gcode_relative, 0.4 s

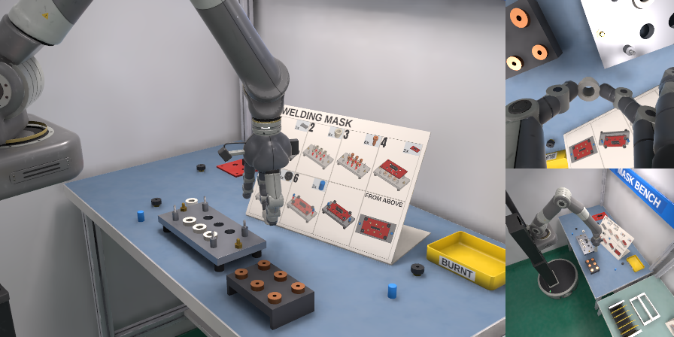R 472 -271 130, 1 0 -100, 52 86 0, 26, tips 0 -27 175, 30 104 173, 0 22 178, -30 108 170. Base. Camera -346 -1154 685, 62 70 -36, 74 -67 -3

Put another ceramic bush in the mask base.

G91 G1 X-4.6 Y94.2 Z1.5 A0.5 B0.0 C5.8 S11.3
M100 (ring) 0.0 -7.1 3.5
